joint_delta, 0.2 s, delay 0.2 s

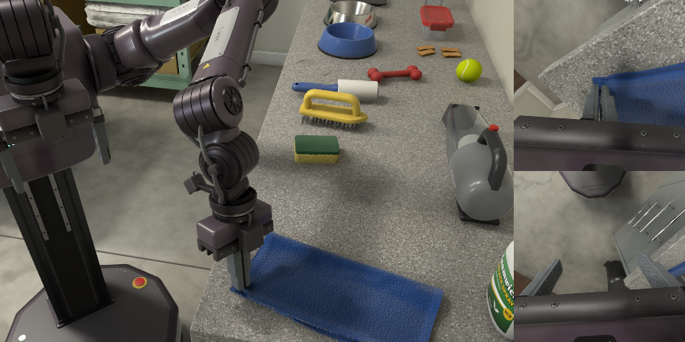R joints 147 10 -102 96 -84 55 173, 375 13 1111, 0 0 -100, 0 100 0, 110. L joints -51 144 52 97 -62 20 158, 565 194 936, 22 -7 -97, -14 98 -10, 3. Torso joints 618. Camera 977 -53 1527, -65 44 -62, 55 83 1

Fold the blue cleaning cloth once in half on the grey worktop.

L505503503499496506502526
